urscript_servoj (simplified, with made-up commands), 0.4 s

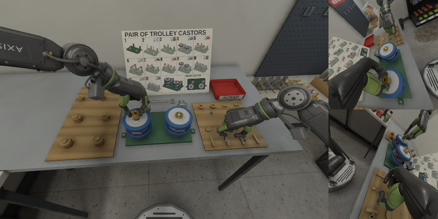R joints 31 63 -26 115 99 -81 -47, 373 -243 36, 0 0 -100, 10 99 0, 12, tips 17 28 106, 18 66 108, 6 43 74, -10 40 66, -21 39 59. L joints 139 36 -141 117 -44 28 158, 408 94 133, -6 3 -100, -41 91 6, 20, tips 14 -25 125, 24 -59 125, 7 -61 125, -10 -43 56, -22 -42 51. Torso joints 380. Base. Head 0 48. Camera 101 -1 489, 67 0 -75, 0 -100 0
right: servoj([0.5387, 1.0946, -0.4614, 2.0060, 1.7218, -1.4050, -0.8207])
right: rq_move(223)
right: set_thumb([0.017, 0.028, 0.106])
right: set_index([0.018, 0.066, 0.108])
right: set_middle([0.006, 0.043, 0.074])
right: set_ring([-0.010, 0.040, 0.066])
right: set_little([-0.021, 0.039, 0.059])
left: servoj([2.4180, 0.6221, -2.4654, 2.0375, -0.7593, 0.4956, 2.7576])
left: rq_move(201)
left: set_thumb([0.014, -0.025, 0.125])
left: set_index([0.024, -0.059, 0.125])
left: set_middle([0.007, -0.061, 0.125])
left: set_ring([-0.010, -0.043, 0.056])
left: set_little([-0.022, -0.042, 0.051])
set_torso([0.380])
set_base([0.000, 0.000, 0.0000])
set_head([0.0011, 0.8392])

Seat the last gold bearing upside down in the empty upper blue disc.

right: set_thumb([0.017, 0.027, 0.107])
right: set_ring([-0.010, 0.040, 0.065])
left: servoj([2.4094, 0.6180, -2.4699, 2.0368, -0.7643, 0.4851, 2.7563])
left: rq_move(240)
left: set_thumb([0.016, -0.037, 0.122])
left: set_index([0.023, -0.052, 0.123])
left: set_middle([0.007, -0.058, 0.124])
left: set_ring([-0.011, -0.043, 0.056])
left: set_little([-0.021, -0.042, 0.051])
set_base([0.000, 0.000, -0.0001])
set_head([0.0040, 0.8372])
